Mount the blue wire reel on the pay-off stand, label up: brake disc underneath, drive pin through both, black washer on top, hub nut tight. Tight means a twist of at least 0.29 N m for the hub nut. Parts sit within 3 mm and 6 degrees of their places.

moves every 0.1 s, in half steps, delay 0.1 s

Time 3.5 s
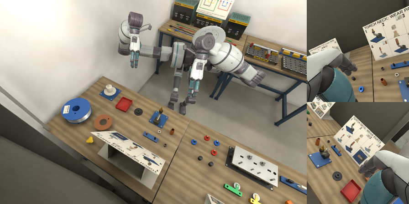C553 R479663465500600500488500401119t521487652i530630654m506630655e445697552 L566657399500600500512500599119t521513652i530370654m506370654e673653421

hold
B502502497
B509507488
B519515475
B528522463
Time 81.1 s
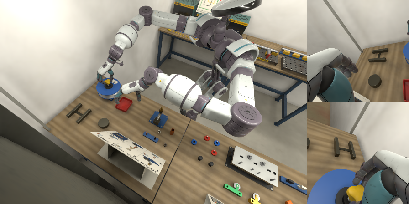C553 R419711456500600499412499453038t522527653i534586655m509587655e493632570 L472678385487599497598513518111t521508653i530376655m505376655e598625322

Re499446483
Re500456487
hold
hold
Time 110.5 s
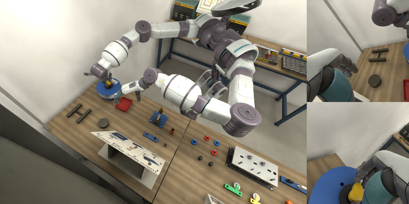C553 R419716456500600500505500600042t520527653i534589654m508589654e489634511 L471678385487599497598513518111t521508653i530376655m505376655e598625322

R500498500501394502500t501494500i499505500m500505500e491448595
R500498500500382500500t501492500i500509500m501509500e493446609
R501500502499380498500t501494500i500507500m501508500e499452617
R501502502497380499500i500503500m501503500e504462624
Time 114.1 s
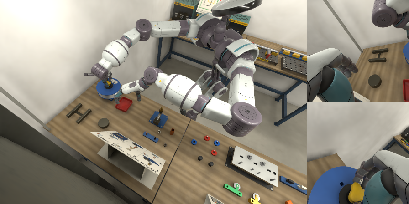C553 R419716456500600500504500600041t516527653i535589654m508590654e489632509 L472678385487599497598513518111t521508653i530376655m505376655e598625322

R501500502500410500500t506514498i498494499m501494499e492448579
R503498501500404500500t506526494i498488498m500488497e495450588
R503496501498430501500t503534490i498484497m500484495e499466569
R502500504498472501500t499533490e499488531
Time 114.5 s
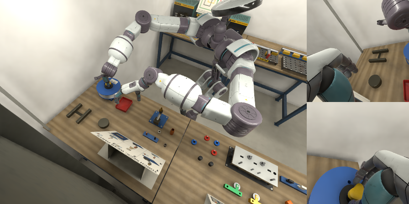C553 R419716455500600501447499585037t525530653i534587654m508588654e488623523 L472678385487599497598513518111t521508653i530376655m505376655e598625322

R501500502498504501500t494533489
R500500500500514500500i498485496
R501500502499526498500t493532489
R502500504499542498500i498486496m500485495
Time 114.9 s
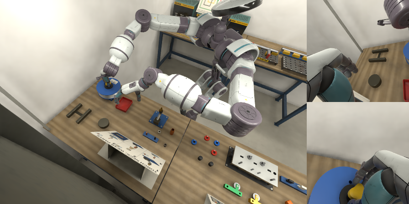C553 R419716455499600501448499585036t524531653i534587654m509589654e488622525 L472678385487599497598513518111t521508653i530376655m505376655e598625322

R502500504500554500500e500524453
R503500503500560500500e502526448
R506498504500562500500t502532490i498490498e504530447
R509498505499562498500e507534448
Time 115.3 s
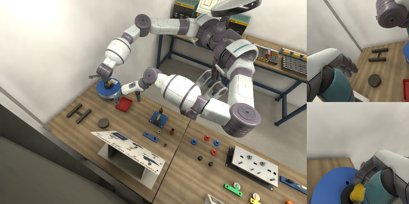C553 R418716455499600500482500598036t513531652i535584653m510590654e488627517 L471679385488599497598513518111t521508653i530376655m505376655e598626322

R508498503499558498500e508532450
R508498503501552497500t511531491m499483494
R510498502502536499500
R509496500500520500500t516531491
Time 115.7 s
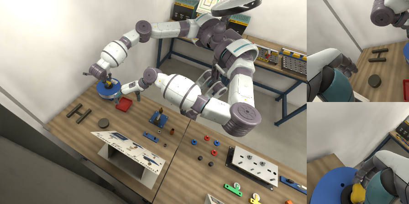C553 R418716456500600501517499598035t507532651i535585654m510590654e490633507 L471679385487599497598513518111t521508653i530376655m505376655e598625322

Rt516531492i497488497
R501496502499504498500
hold
hold
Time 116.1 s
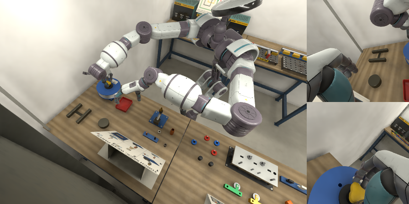C553 R419716456500600501521499598035t511532652i535586654m509588654e490634506 L472678385487599497598513518111t521508653i530376655m505376655e598625322

R500498500500514500500t515531491i497486496m499486495
R500498500500526500500
R500498500500530500500t517531491
R500498500500528500500
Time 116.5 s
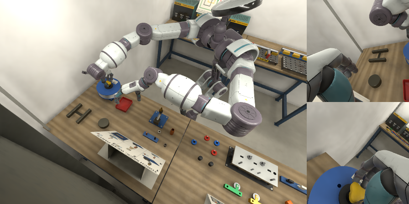C553 R419716455500600501531499595034t510532652i536586654m509587653e491636504 L472678385487599497598513518111t521508653i530376655m505376655e598625322

R500498500500526500500
R501498502499524498500t520531491m499486496
R500498500499518498500
Rt522531491i495485496
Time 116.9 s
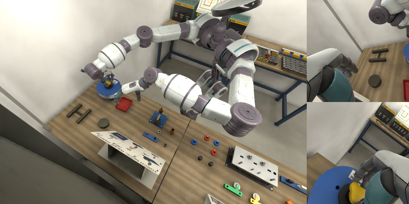C553 R419716455500600501545499590033t509533651i536586654m509586653e492639499 L472678385487599497598513518111t521508653i530376655m505376655e598625322

hold
R499498503
Rt523531491i495484496
R499496503t512516497i498492498m500494498
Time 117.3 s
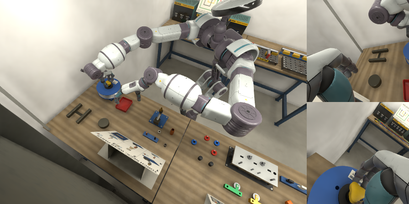C553 R419716455501600501545499589033t510533652i536587654m508586653e492640498 L472678385487599497598513518111t521508653i530376655m505376655e598625322

R498496501t499500500i501500500m501500500
R498494501t499500500m500501500
R498492501t500499500i500501500
R498484501498498501500m500501500
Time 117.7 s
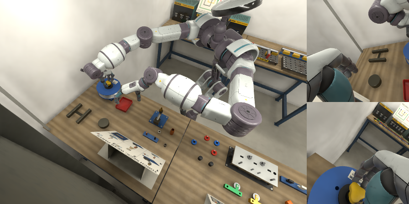C553 R419716455500600501546499589037t508531652i537588655m509588654e492640498 L472678385487599497598513518111t521508653i530376655m505376655e598625322

R502474499500486500500t501500500i499501500
R505458502500472500500t502496500i499505500m500504500e488450541
R508446503500460500500t507490501i499508500m500509500
R516436506500452500500t509487501i499511500m500512500e489416567
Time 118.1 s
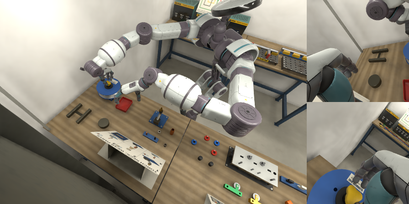C553 R420708456500600501530499595046t511527652i536593655m509593654e490631506 L472678385487599497598513518111t521508653i530376655m505376655e598625322

R527432510500446500500t509490501i498508500e494402573
R542434514500442500500i499503500m500504500e500402586
R555438519499442498500t503498500i499500500m500500501e504412595
R562446520499444498500t502499500m500498500
